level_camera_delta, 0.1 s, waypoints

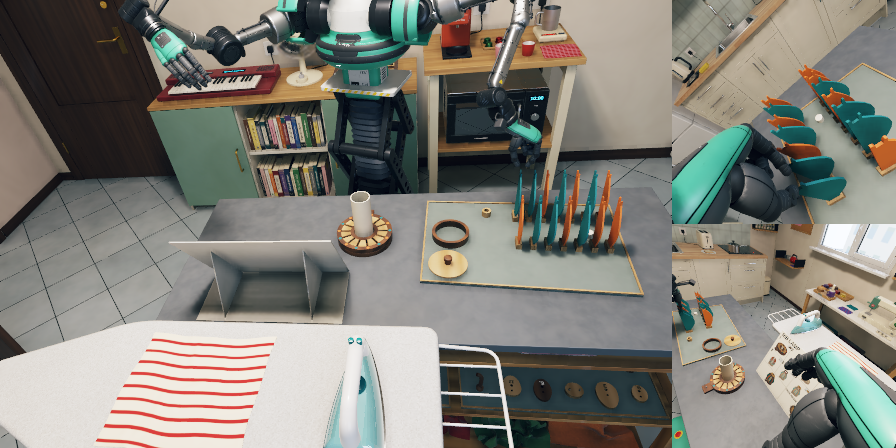R -422 425 1204, 38 90 19, 45 -1 -89, 96, tips 15 -12 123, 21 106 124, 4 106 125, -13 107 122, -28 104 102. L 442 769 1121, -1 100 0, -98 -1 20, 5, tips 15 -32 124, 16 -59 125, 6 -43 74, -10 -40 65, -21 -39 59. Base. Camera 1764, -8 63 77, 99 13 0

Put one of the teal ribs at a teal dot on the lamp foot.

R499500500500501501500t500500500i500500500m500500500r500500500 L500520500500500500499t500499500i500498500m500500501r500500500l500501500 B500500500
